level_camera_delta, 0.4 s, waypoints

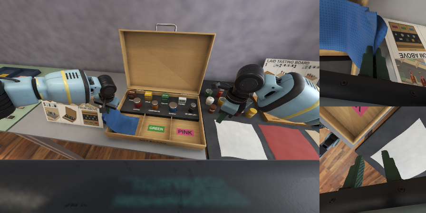R 281 402 286, 1 100 0, 62 0 79, 33. L -309 490 394, -34 94 5, -93 -35 13, 3. Base. Head 0 49. Camera 1437, 0 75 66, 100 0 0

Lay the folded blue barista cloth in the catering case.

R500500500500500500500 L562507493502500502497 B500500500
